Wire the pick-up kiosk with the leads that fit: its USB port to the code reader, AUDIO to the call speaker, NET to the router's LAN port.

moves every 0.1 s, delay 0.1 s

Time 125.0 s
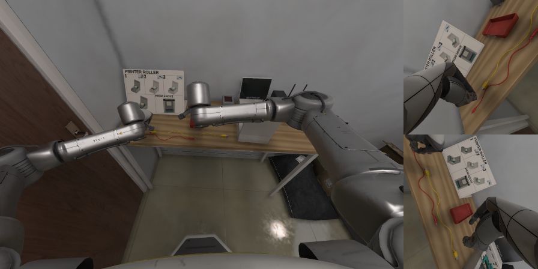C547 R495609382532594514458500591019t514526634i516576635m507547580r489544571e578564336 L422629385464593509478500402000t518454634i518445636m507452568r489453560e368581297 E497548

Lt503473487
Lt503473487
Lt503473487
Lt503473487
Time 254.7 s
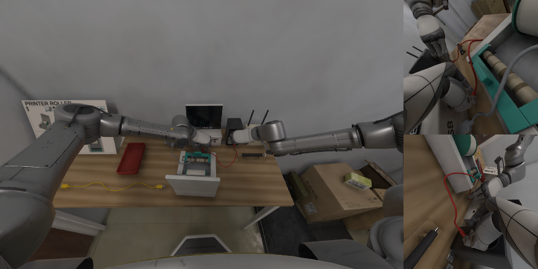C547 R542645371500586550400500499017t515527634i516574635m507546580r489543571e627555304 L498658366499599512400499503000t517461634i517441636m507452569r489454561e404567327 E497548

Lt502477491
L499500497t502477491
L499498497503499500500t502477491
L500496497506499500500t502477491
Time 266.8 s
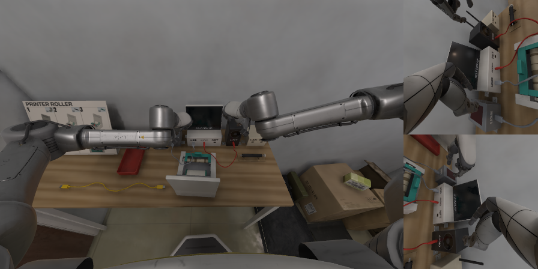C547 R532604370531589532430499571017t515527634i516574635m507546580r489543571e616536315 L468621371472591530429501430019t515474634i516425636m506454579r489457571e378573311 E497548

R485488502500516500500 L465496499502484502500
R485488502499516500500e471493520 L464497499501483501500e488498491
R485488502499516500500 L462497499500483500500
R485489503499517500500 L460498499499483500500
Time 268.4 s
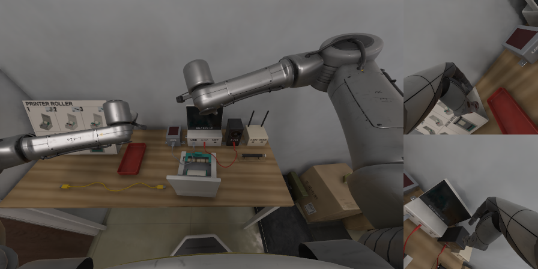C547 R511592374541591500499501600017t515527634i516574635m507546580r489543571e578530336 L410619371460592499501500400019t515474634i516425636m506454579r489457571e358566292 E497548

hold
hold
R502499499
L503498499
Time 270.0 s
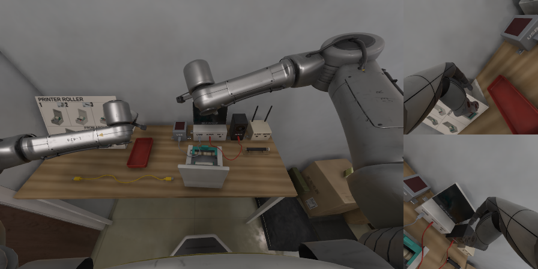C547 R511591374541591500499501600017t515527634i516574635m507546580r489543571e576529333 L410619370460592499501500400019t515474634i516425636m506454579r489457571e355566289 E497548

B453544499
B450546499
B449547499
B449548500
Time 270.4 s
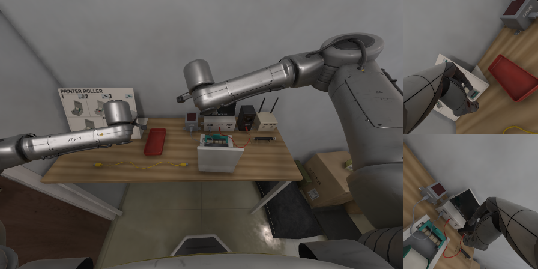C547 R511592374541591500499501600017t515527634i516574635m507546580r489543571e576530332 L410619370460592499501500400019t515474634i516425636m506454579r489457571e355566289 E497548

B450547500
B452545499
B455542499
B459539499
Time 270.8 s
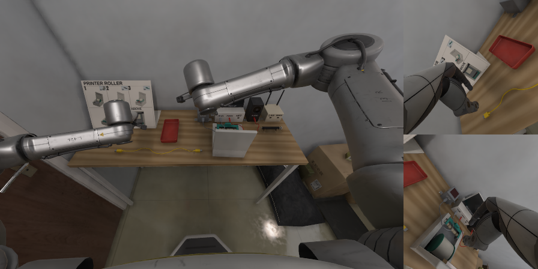C547 R511591375541591500499501600017t515527634i516574635m507546580r489543571e577530334 L411619371460592500501500400019t515474634i516425636m506454579r489457571e357566290 E497548

B464534499
B470528499
B476522500
B483516500
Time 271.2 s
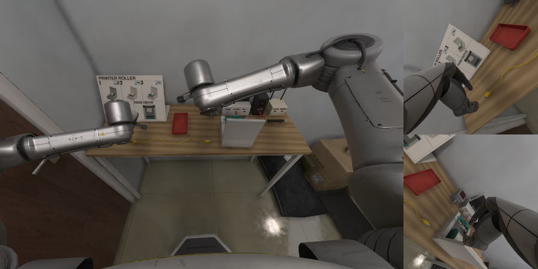C547 R511591375541591500499501600017t515527634i516574635m507546580r489543571e578530335 L411619371460592500501500400019t515474634i516425636m506454579r489457571e358566292 E497548

B490509500
hold
hold
hold
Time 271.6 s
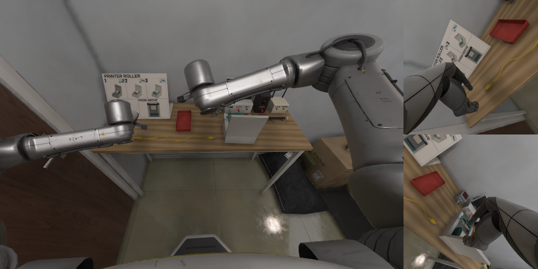C547 R511592375541591500499501600017t515527634i516574635m507546580r489543571e579530336 L411619371460592499501500400019t515474634i516425636m506454579r489457571e359566293 E497548

hold
hold
R496507501 L499502502
R494518506 L499506509
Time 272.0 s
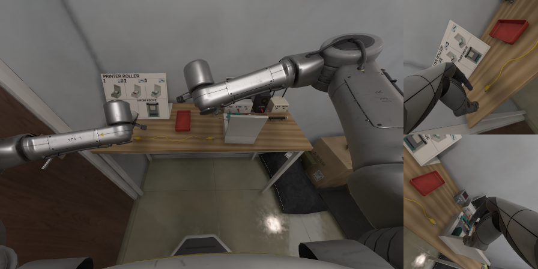C547 R511592375541591500499501600017t515527634i516574635m507546580r489543571e577530336 L410619371460592499501500400019t515474634i516425636m506454579r489457571e358566292 E497548

R492529511 L498512516500501500500
R490535514 L496516520
R490538514 L495518519
R492539512e486524504 L495518517501501500500
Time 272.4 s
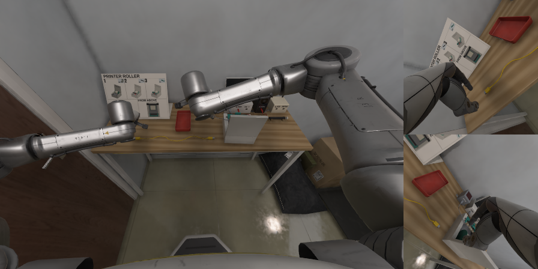C547 R506605380542591499499502600017t515527634i516574635m507546580r489543571e571540338 L409626378460592499500499400019t515474634i516425636m506454579r489457571e361570294 E497548

R495538510502499501500 L495518515
R498538510 L496518513501501500500
R500539509 L496520512
R501539508e491525499 L496522511e508510505
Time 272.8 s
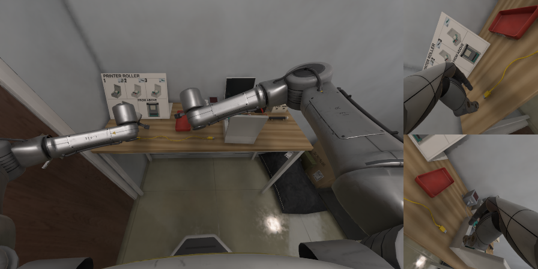C547 R504621385542591500498501600017t515527634i516574635m507546580r489543571e567550339 L407634385460592500499499400019t515474634i516425636m506454579r489457571e364574296 E497548

R502541506 L495523509
R502542505 L495523508
R502542505 L496525506
R502540506e490525496 L496523505
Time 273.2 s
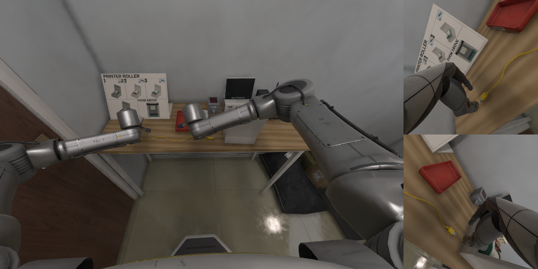C547 R504639388542591500498501600017t515527634i516574635m507546580r489543571e564562338 L404645389460592500499499400019t515474634i516425636m506454579r489457571e367579297 E497548

R503532505 L498519503
R503522502 L499513501
R502511500 L500506500
hold
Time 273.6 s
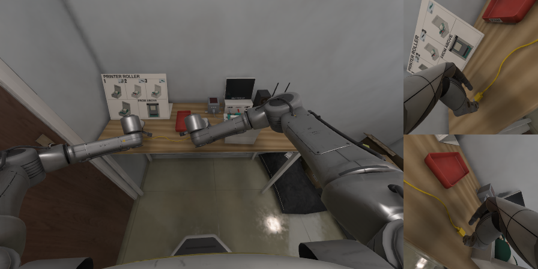C547 R505652390541591500498500600017t515527634i516574635m507546580r489543571e562568336 L403653391460592500499500400019t515474634i516425636m506454579r489457571e369583297 E497548

hold
hold
R502501500 L500500500
R504504502 L499503502
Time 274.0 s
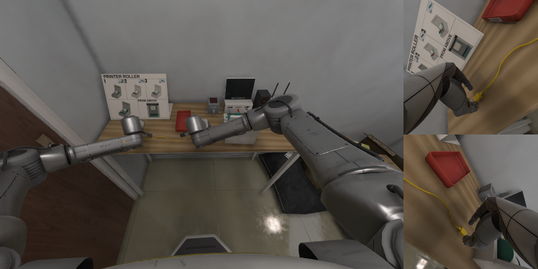C547 R505653390541591501498500600017t515527634i516574635m507546580r489543571e562569336 L403653391460592500499500400019t515474634i516425636m506454579r489457571e369583297 E497548

R504506503500501500500 L499506504500499501500
R505508504 L498507504
R505509503 L497508503501499501500
R506509501 L497509502501499500500
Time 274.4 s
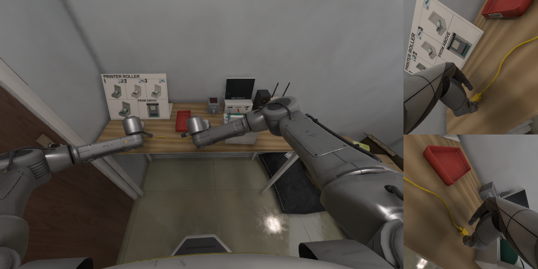C547 R507656392541591500499500600017t515527634i516574635m507546580r489543571e562571336 L401657393459591500500500400019t515474634i516425636m506454579r489457571e371585298 E497548

R505509499500501501500 L497509500
R505509499 L496508499
R504507499500500500500 L497506498
R503505499 L498504498
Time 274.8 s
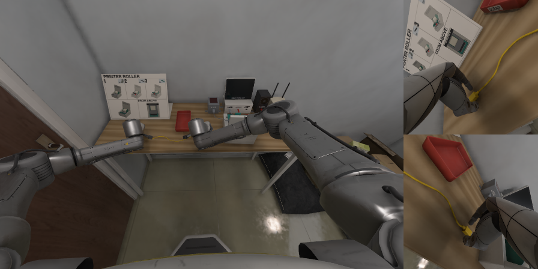C547 R508660392541591500500501600017t515527634i516574635m507546580r489543571e562574335 L400661393460591500501500400019t515474634i516425636m506454579r489457571e371587297 E497548

R502502499
L500500499
hold
hold
R501499498503500500500t500501500i500499500e498500501 L501501499503499501500t500499500i500502500
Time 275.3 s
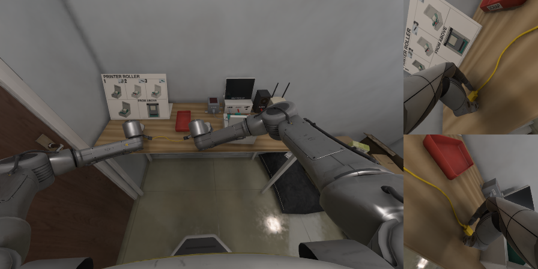C547 R509661392541591500500500600017t515527634i516574635m507546580r489543571e562574335 L399661393460591500501501400018t515474634i516425635m506454579r489457571e371588297 E497548

R500499498506500500500t501504500i500496500 L501501499505499501500t501496500i500505500e501505499
R500499498505500500500 L502501498504500500500
R501499499i500495500 Li500505500
Rt500503500i500495500 L501502499t501495500i500505500
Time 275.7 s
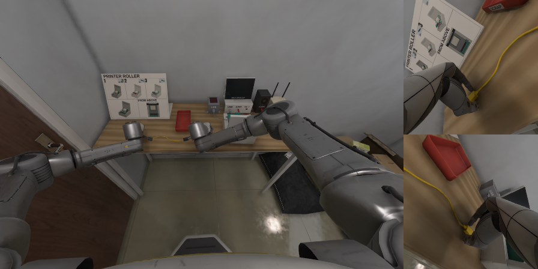C547 R508660392541591505500494600011t515531634i517570635m507546580r489543571e562574335 L399660394459591505501506400016t515473634i517430636m506454579r489457571e370588296 E497548

Ri500495500 Li500505500
Rt500503500i500495500 Lt501495500i500506500
Rt500503500i500495500 Lt501493500i500506500
Rt501503500i501495500 Li500506500
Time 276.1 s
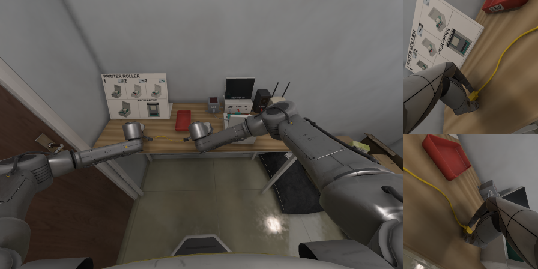C547 R508660393541591505500495600006t516534634i517565636m507547580r489543571e562574335 L399660394459591505501505400013t515473635i517436636m506453580r489457571e370588296 E497548

Rt499500500i500498499 Lt502492500i501506500
Rt501510497i502489496m500500498r500501499 Lt502490499i501506500
Rt502521493i504479491m500500496r500500497 Lt502489499i501505499
Rt503528489i505474488r500500497 Lt501492498
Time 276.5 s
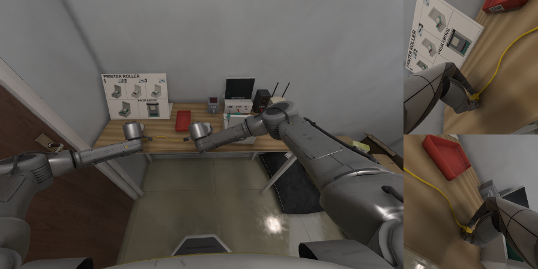C547 R508660393541591505500495600004t516534634i517562635m507547579r489544570e562574336 L399660394459591504501505400008t515471636i518442636m506453580r489457571e370588297 E497548

R500499499t501515495i502486494m500500499r500500499 L501502499t501495499i500502499
R500497498t500501500i499499500m500500503r500500502 L500500498t500500499i500499500
R500496498t500498500i500501500m500500502 L500499497t500501500
R501497498t500498500i500501500m500500502 Li500499500
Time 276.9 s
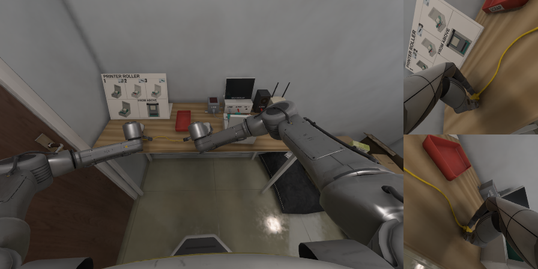C547 R508660392541591505500495600004t516534634i517563635m507547578r489543570e562573335 L399660393459591504501505400008t515471635i518441636m506453580r489457571e370588296 E497548

Rt500498500i500501500 Lt500502500i500499500
Lt500503500i500498500
Rt499496500i499505500 Lt499507500i499495500
Rt499492500i499510500 Lt499507499i499490499
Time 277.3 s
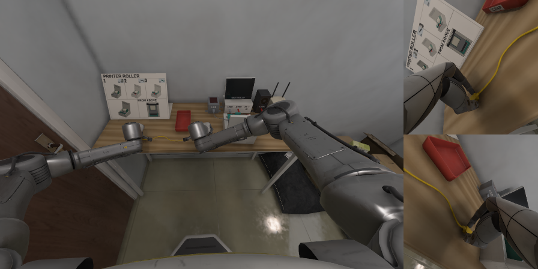C547 R508660392541591505500495600007t516532634i517564636m507547579r489543570e562573335 L399660393459591505501506400011t515473635i518439636m506453580r489457571e370588295 E497548

Rt499492500i499511500r500500501 Lt499509499i499487499
Rt499496500 Lt499509499i499487500
Ri500504500 Lt499503499i499492500
R501498498m499500501 L502497498499500501500t500498500
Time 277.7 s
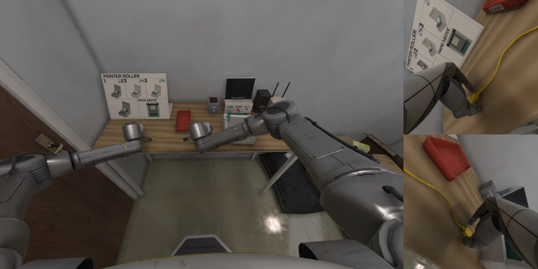C547 R508660392541591505500495600021t514524634i516575635m507547580r489543571e562573335 L399660393459591505501506400028t513483634i517425636m506453580r489457571e370588295 E497548

R500496498499500497500 L502495498499500503500t501495500
R499493497498500494500 L504492498498500505500t501495500
R497490496497500492500 L505490497497500507500t501496500
R497489495497501492500 L505489497497500508500t501497500
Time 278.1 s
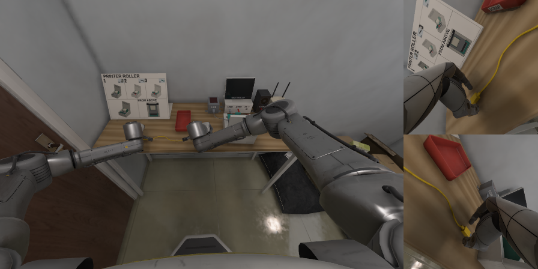C547 R508658391546589503499497600021t514524634i517577635m506547580r489543571e559572336 L400658392455589503501504400024t514478634i516423635m506453580r489457571e371587297 E497548

R497492496497501494500 L504491498497500507500
R498495497498500496500 L503494498
L502496499499500502500t500499500
R501498499
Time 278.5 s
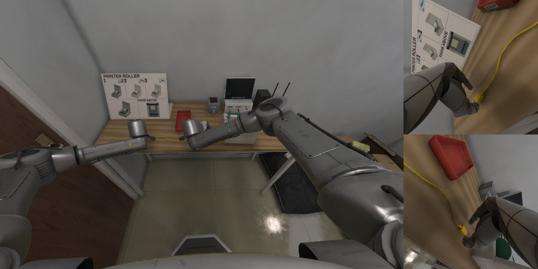C547 R507655390553585500500501600021t514524634i517577635m506547580r489543571e555570336 L401655391448585500501500400022t514476634i516423635m506453580r489457571e372586299 E497548

hold
hold
Li500499500
Lt499507502i500491502
Lt497519502i499478502
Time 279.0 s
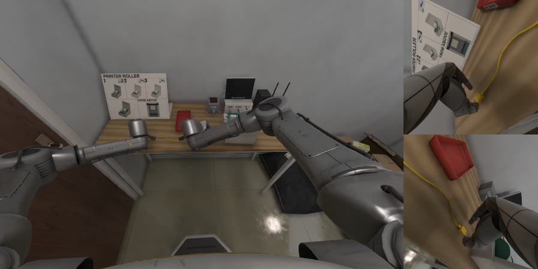C547 R507655390553585500500501600021t514524634i517577635m506547580r489543571e555570336 L401655392447585500501500400024t514477634i516421636m506453580r489457571e373586300 E497548

Lt496527500i500474500
Lt496526497i500476497
hold
Lt499508498i500493498
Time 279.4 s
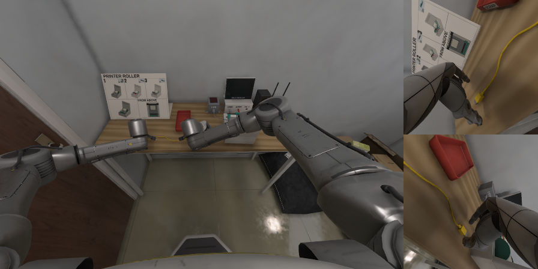C547 R507655390553585500500501600021t514524634i517577635m506547580r489543571e555570336 L401655392447585500501500400070t509507633i516390635m506453580r489457571e373586300 E497548

hold
hold
Ri499501500
Rt499493502i499509502
Rt497481502i499521502
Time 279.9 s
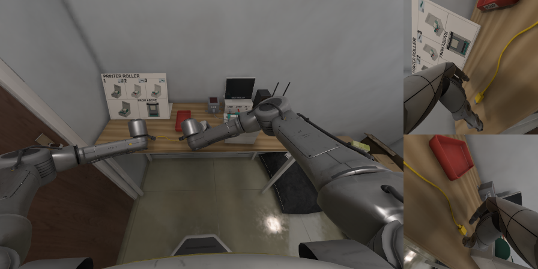C547 R507655390553585500500501600024t514523635i516579636m506547580r489543571e555570336 L401655392447585500501500400072t509510633i516390635m506453580r489457571e373586300 E497548

Rt495472500i500530499
Rt496475498
Rt498484497i501514497
Rt499493498
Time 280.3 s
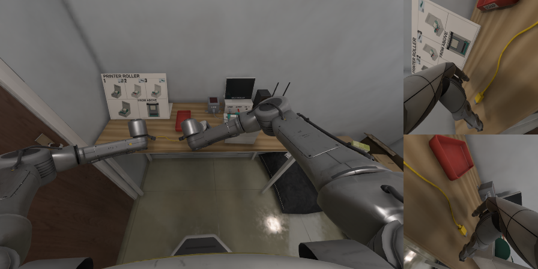C547 R507655390553585500500501600069t509493634i516610635m506547580r489543571e555570336 L401655392447585500501500400072t509510633i516390635m506453580r489457571e373586300 E497548

hold
hold
Rt501503501i500496501 Lt501494501i500503501
Rt501507501i500493501 Lt501490501i500506501
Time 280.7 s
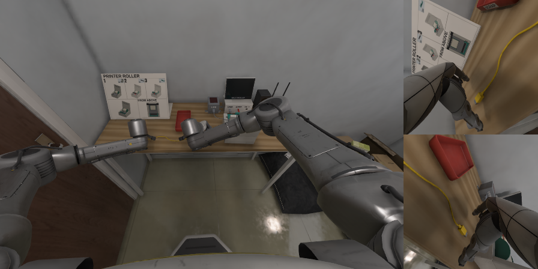C547 R507655390553585500500501600072t509491633i517610635m506547580r489543571e555570336 L401655392447585500501500400071t509508633i516391635m506453580r489457571e373586300 E497548

Rt502510500i500491500 Lt502488501i500509500
Rt502510500i500494499 Lt502489500i500510499
Rt502509499i500496498 Lt502490497i500509499
Rt502509497i500495499 Lt502490494i500509496
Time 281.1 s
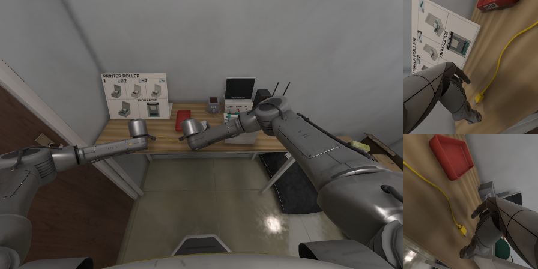C547 R507655390553585500500501600053t511503634i517599636m506547580r489543571e555570336 L401655392447585500501500400049t512493633i516404635m506453580r489457571e373586300 E497548

Rt502510494i499492496 Lt502490491i500510493
Rt502510491i499490493 Lt502490491i500510490
Rt503510491i500490490 Lt502490494i500509492
Rt502510494i501491492 Lt502492497i501509495
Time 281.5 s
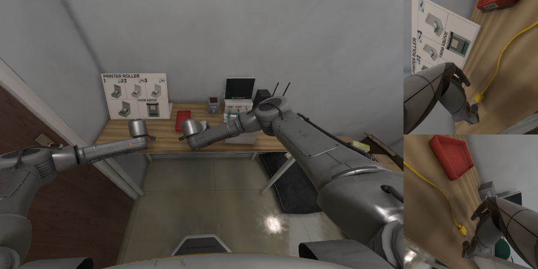C547 R507655390553585500500501600033t514517625i516586628m506547580r489543571e555570336 L401655392447585500501500400028t515480623i516418625m506453580r489457571e373586300 E497548

Rt502509498i501491496 Li501509499
Ri501491499 Lt501497500i501505500
Ri500494500 Lt500497500i500504500
Rt500502500i500495500 Lt500497500i500502500
